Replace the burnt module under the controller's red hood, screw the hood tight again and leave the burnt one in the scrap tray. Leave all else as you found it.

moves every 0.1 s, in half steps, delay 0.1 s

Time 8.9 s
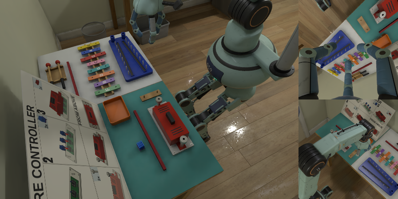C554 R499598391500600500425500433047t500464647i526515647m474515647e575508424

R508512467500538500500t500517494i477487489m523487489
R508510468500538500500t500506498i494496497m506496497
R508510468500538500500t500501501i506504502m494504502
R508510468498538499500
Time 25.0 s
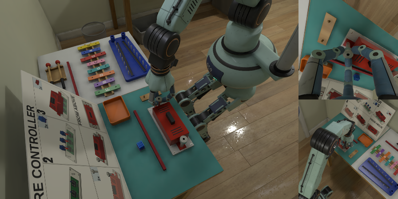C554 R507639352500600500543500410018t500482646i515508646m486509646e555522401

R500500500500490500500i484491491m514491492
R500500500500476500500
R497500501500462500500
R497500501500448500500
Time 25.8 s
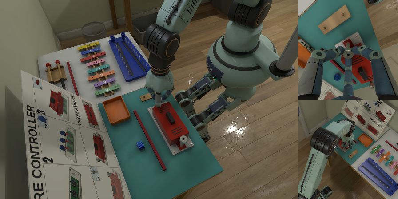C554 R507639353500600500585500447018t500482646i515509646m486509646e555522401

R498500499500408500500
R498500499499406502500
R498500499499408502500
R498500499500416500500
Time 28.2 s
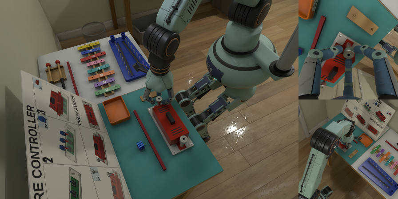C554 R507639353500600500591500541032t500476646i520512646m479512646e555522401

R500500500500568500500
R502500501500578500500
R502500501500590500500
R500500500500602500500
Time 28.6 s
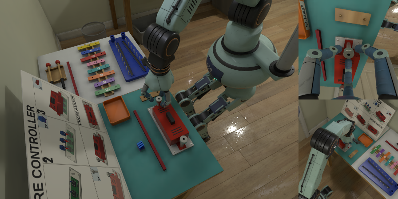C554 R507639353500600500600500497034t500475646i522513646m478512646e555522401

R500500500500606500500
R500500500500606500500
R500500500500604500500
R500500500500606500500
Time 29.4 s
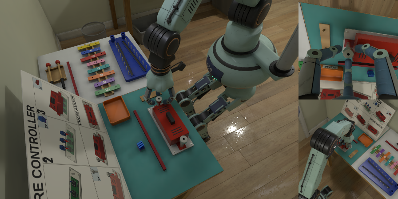C554 R507639353500600500495500400034t500475646i522513646m478512646e555522401

R500500500500608500500
R500500500498608499500
R500500500498606499500
R500500500500606500500
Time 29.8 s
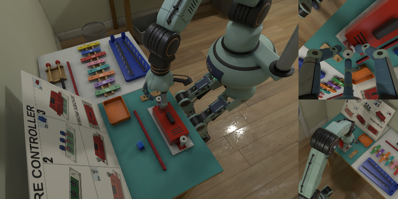C554 R507639353500600500418500442034t500475646i522513646m478512646e555522401

R500500500500606500500
R500500500500608500500
R500500500500606500500
R500500500500606500500
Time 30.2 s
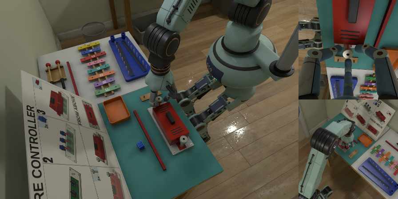C554 R507639353500600500400500509034t500475646i522513646m478512646e555522401

R500498500500606500500
R500498500500604500500
R500500500500606500500
R500502500500608500500
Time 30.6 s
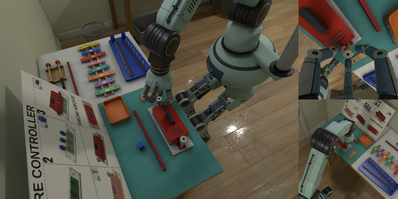C554 R507639353500600500445500584034t500475646i522513646m478512646e555522401

R500502500500606500500
R500500500500606500500
R500500500500606500500
R500500500500600500500
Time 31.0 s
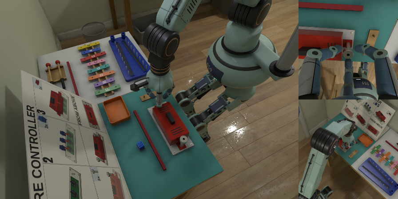C554 R507639353500600500513500599034t500475646i522513646m478512646e555522401

R500500500500562500500
hold
hold
hold
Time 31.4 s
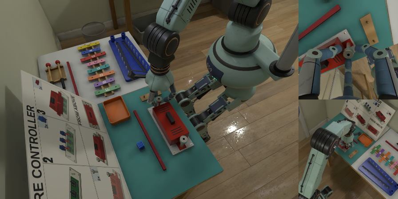C554 R507639353500600500557500582034t500475646i522513646m478512646e555522401

Rt500504500i496498500m504498500
hold
Rt500504500i496498500m504498500
Rt500504500i496497500m504498500
Rt500504500i496497500m504498500
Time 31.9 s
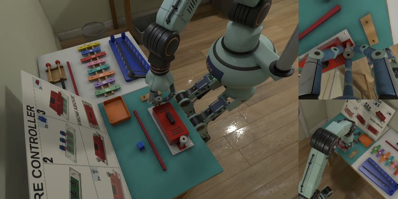C554 R507639353500600500557500582026t500479646i518511646m482511647e555522401

Rt500504500i496497500m504497500
Rt500500499i499500499m501499499
Rt500504498i493496496m507496496
Rt500509496i487493493m513492493
Rt500513494i484491491m517490490
Rm516491491
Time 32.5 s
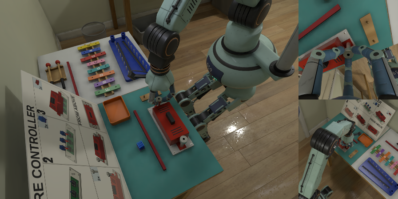C554 R507639353500600500557500582019t500483646i515509646m484509646e555522401

hold
Rt500511495
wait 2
R500496500
R500492500
R500492500500490500500
R500494500500476500500
R500494500500462500500
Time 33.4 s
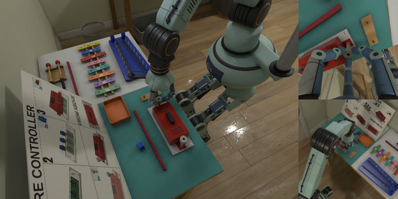C554 R507639353500600500552500586019t500483646i515509646m484509646e555522401

R501494498500448500500
R501494498499434502500
R500494500499422502500
R500494500500418500500
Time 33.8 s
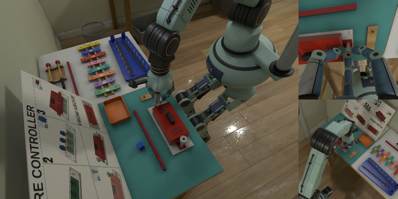C554 R507639353500600500504500600019t500483646i515509646m484509646e555522401

R500494500500418500500
R500494500500418500500
R500494500500418500500
R500494500500418500500
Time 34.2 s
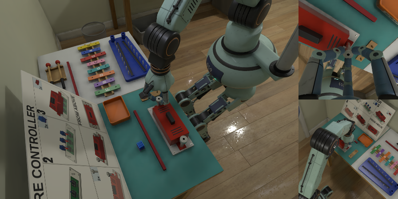C554 R507639353500600500451500587019t500483646i515509646m484508646e555522401

R500494500500418500500
R500494500500416500500
R500494500500422500500i486490492m517493491
R500494500500454500500
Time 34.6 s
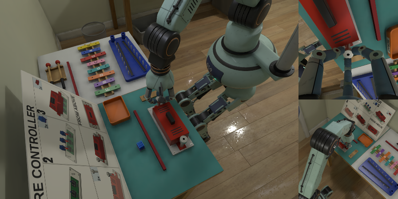C554 R507639353500600500406500535019t500483646i514509646m484508646e555522401

R498496499500484500500
hold
hold
R500494500500490500500
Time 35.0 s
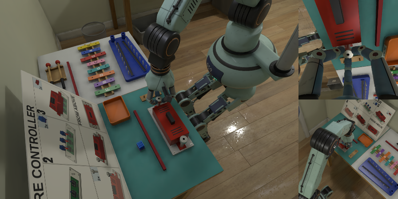C554 R507639353500600500404500528019t500483646i514508646m484509646e555522401

R500496500500476500500
R500496500500462500500
R500494500500450500500
R500496500500434500500
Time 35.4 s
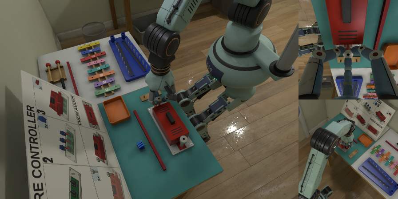C554 R507639353500600500400500501019t500483646i515508646m484509646e555522401

R500496500500422500500
R499496502500416500500
R497496501500412500500
R498496499500410500500
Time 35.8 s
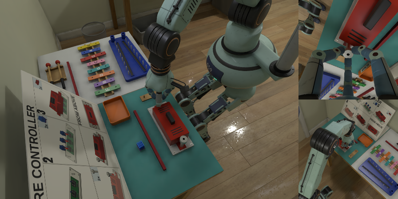C554 R507639353500600500414500450019t500482646i515508646m485509646e555522401

R500496500500410500500
R500496500500410500500
R498496499500410500500
R498496499500410500500
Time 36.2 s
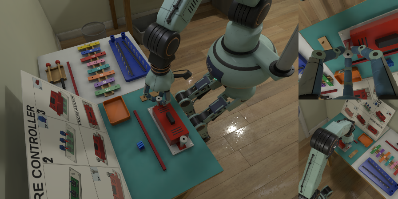C554 R507639353500600500473500404019t500482646i515508646m485508646e555522401

R498496499500416500500
R498496499500448500500
R498496499500482500500
hold
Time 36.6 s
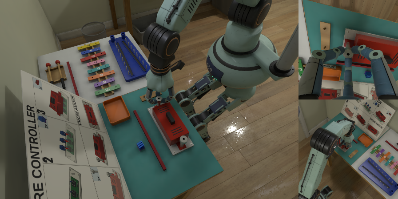C554 R507639353500600500513500401019t500482646i516508646m485509646e555522401

Rt500512494m515493492
R498496499499500502500
R498496499499490502500
R498496499500478500500
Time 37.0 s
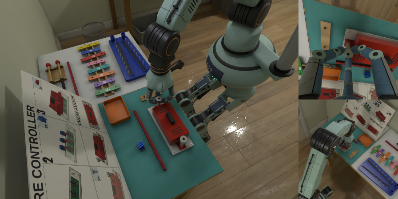C554 R507639353500600500517500401019t500482646i516508646m485509646e555522401

R498496499500462500500
R500496500500448500500
R500496500500436500500
R498496499500424500500
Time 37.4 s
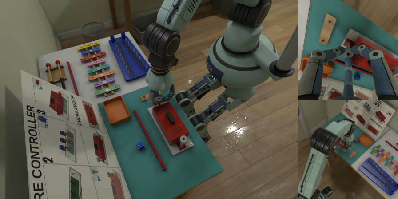C554 R507639353500600500552500415019t500483646i516508646m485509646e555522401

R498496499500416500500
R498496499500412500500m514492492
R498496499500412500500
R500496500500412500500
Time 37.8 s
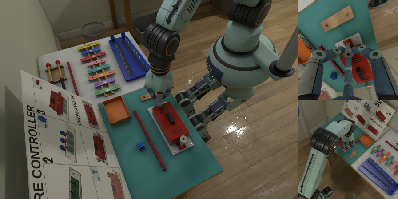C554 R507639353500600500590500457019t500483646i516508646m485509646e555522401

R500496500500410500500
R498496499498410499500
R500496500498410499500
R500496500499416502500
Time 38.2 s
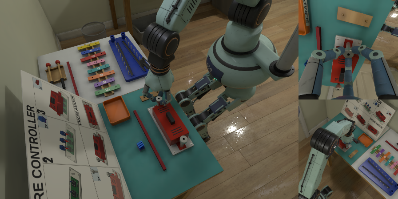C554 R507639353501600500595499531019t500483646i515509646m485509646e555522401

R500496500499448502500
hold
hold
hold
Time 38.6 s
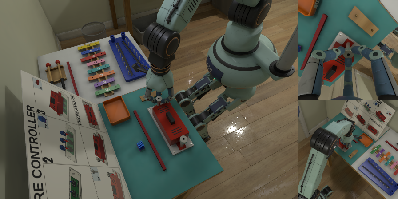C554 R507639353500600500586500552019t500483646i515509646m485509646e555522401

Rt500506498i492495496m508496497
Rt500501500i499500500m501500500
Rt500498500i502501500m498501500
Rt500496500i504502500m497502500
Rt500494499i506503499m495502499
R500500500t500495500m496502499
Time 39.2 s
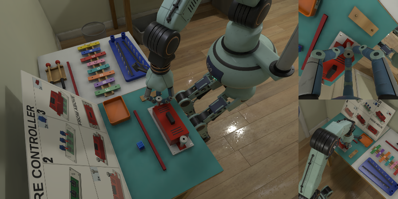C554 R507638353500600500586500552024t500481646i517510647m482510647e555522401

Ri503502500m497502500
hold
hold
R500502500
R500504500t500499501
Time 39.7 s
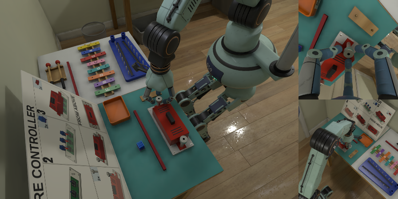C554 R507638353500600500586500552033t500476646i522513647m478513647e555522401

hold
R500502500500506500500
R500500500500516500500
R500500500500530500500
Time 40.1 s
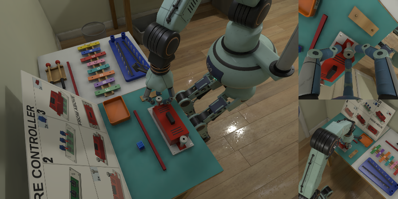C554 R507639353500600500586500550034t500475647i522513647m478513647e555522401

R500500500500546500500
R502500501500560500500
R502500501500572500500
R500500500500584500500
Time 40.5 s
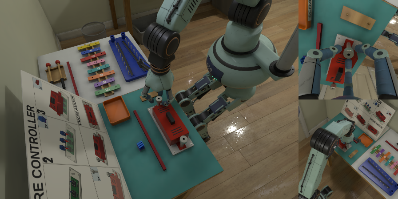C554 R507639353500600500598500520034t500475647i522513647m478513647e555522401

R500500500501598498500
R500500500501604498500
R500500500500606500500
R500500500500604500500
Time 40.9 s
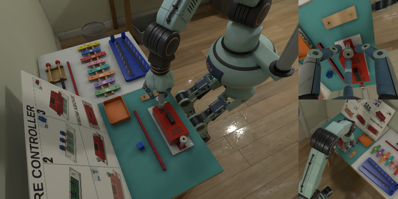C554 R507639353500600500582500443034t500475647i522513647m478513647e555522401

R500500500500606500500
R498500499500606500500
R499500497500606500500
R500500500500604500500
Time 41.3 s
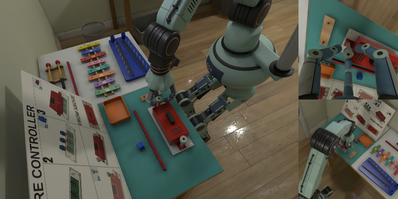C554 R507639353500600500524500403034t500475647i522513647m478513647e555522401

R500500500500606500500
R500500500500608500500
R500502500500606500500
R500502500500606500500
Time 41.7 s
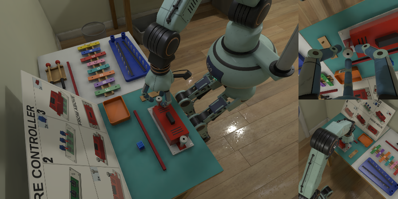C554 R507639353500600500439500421034t500475647i522513647m478513647e555522401

R500500500500608500500
R500500500500606500500
R500500500500604500500
R500500500500606500500
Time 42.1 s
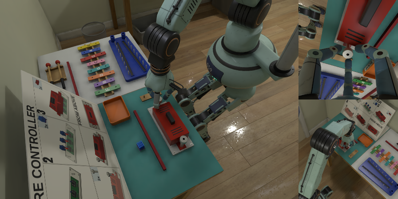C554 R507639353500600500401500489034t500475647i522513647m478513647e555522401

R500500500500606500500
R500500500500608500500
R500500500499606502500
R500498500499604502500
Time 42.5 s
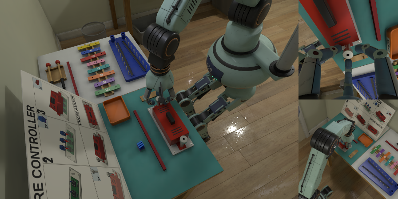C554 R507639353500600500423500564034t500475647i522513647m478513647e555522401

R500498500500606500500
R500500500500608500500
R500502500500606500500
R500500500500604500500
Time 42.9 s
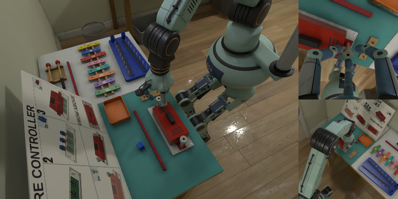C554 R507639353500600500483500599034t500475647i522513647m478513647e555522401

R500500500500604500500
R500500500500582500500
R500500500500540500500
hold
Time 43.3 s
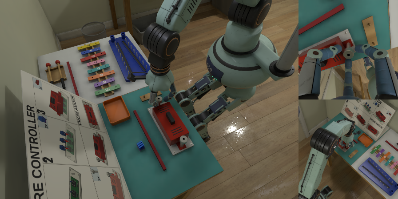C554 R507639353500600500556500583034t500475647i522513647m478513647e555522401

hold
Rt500506500i496497500m504497500
hold
Rt500506500i496497500m504497500
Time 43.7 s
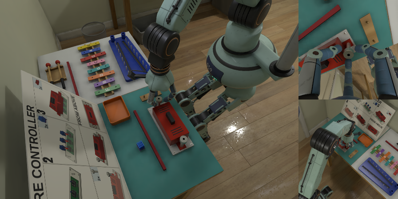C554 R507639353500600500557500582033t500476647i521512647m479512647e555522401

Rt500506500i495498500m505497500
Rt500506500i496498500m505497500
Rt500501500i495498500m501500500
Rt500504498i496498498m505497498
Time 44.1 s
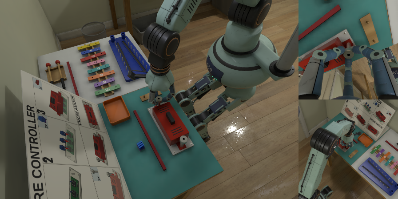C554 R507639353500600500557500582021t500483648i517510647m483510648e555522401

Rt500509495i490494494m511493494
Rt500511494i488493493m514492492
Rm513492493
hold
Rt500510496m512493494
hold
R499498502
R500496500
R500494500500498500500i488494494m513492493
R500496500500488500500t500512494i486493493m514491492
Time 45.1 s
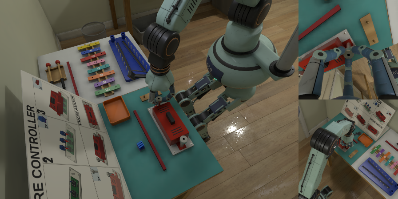C554 R507639353500600500557500582019t500484647i516509646m484509647e555522401

R500496500500476500500t500513494i485492492m516490491
R500496500500462500500t500514493i485491491m517490490
R502496501500448500500i485490491m518491490
R500496500500434500500
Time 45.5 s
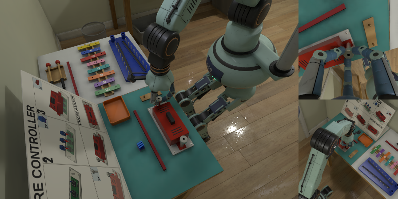C554 R507639353500600500542500591019t500484647i515510646m483508647e555522401

R500496500500424500500
R499496502500418500500
R499496502500416500500
R499496502500418500500
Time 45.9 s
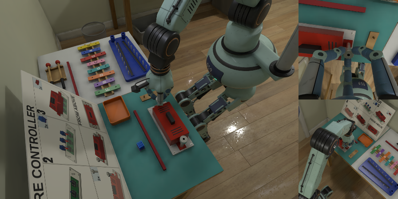C554 R507639353500600500488500599019t500484647i514509646m483508647e555522401

R499496502500418500500i487490491m518492490
R499496502500418500500
R499496502500418500500
R497496501500418500500
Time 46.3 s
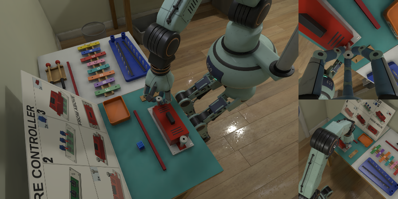C554 R507639353500600500432500573019t500484647i515509646m483508647e555522401

R497496501500422500500
R497496501500452500500
Ri487490492m518493490
hold
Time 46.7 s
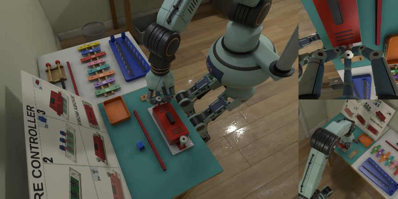C554 R507639353500600500404500529019t500483647i515509646m483508646e555522401

hold
R497496501499488502500
R497496501499474502500
R497496501500462500500
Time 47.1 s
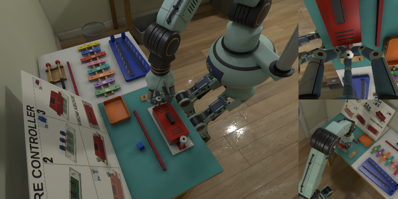C554 R507639353500600500402500522019t500483647i515508646m484508646e555522401

R497496501500450500500
R497496501500436500500
R497496501500424500500
R496496500500416500500
